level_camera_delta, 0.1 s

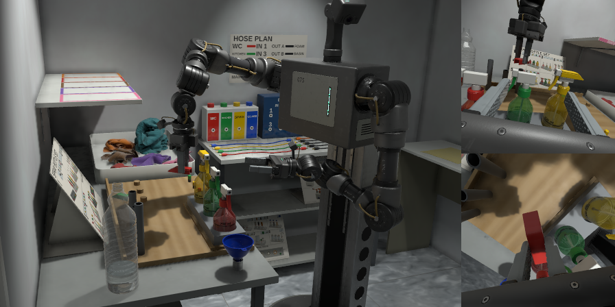R -141 461 1374, 0 100 0, 28 0 96, 21. L 79 473 1462, -99 -9 -13, -13 0 99, 86. Base. Camera 695, 1 29 96, 100 -2 0

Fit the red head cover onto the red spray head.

R514496485499518500479 L500500500 B500500500
